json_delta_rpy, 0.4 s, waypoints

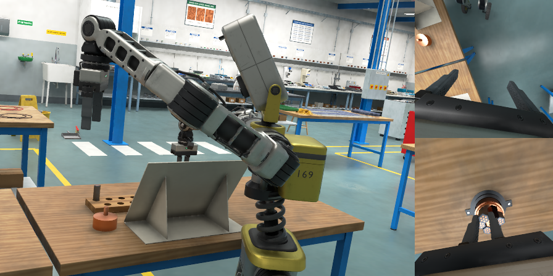R 259 -690 106, 0 -2 -100, 88 48 0, 22. L 503 234 448, 0 0 -100, 0 100 0, 110. Base. Camera 302 1314 637, -7 -98 -18, -99 5 12

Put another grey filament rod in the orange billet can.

{"right": {"position": {"x": 0.0, "y": 0.3, "z": 0.4}, "rotation": {"roll": 0.3, "pitch": 0.1, "yaw": 0.0}, "grip": 0.33}, "left": {"position": {"x": -0.5, "y": 1.4, "z": 0.1}}}
